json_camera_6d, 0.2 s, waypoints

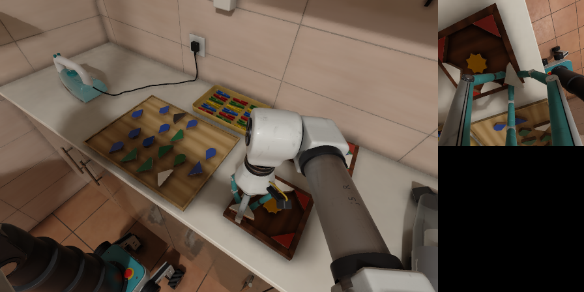R 67 166 559, -5 64 76, -100 3 -9, 28, tips 0 -20 199, 19 11 199, -17 10 199. Base. Camera 598, 5 -64 -76
{"arm": {"position": [0.067, 0.166, 0.559], "rotation": [0.082, 0.765, -0.638, -0.995, 0.028, -0.095], "gripper": 0.028, "thumb": [0.000, -0.020, 0.199], "index": [0.019, 0.011, 0.199], "middle": [-0.017, 0.010, 0.199]}, "base": [0.000, 0.000, 0.000]}

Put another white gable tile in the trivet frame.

{"arm": {"position": [0.105, 0.190, 0.554], "rotation": [-0.031, 0.764, -0.644, -0.998, -0.054, -0.017], "gripper": 0.014, "thumb": [0.000, -0.015, 0.198], "index": [0.011, 0.007, 0.197], "middle": [-0.010, 0.007, 0.197]}, "base": [0.000, 0.000, 0.000]}
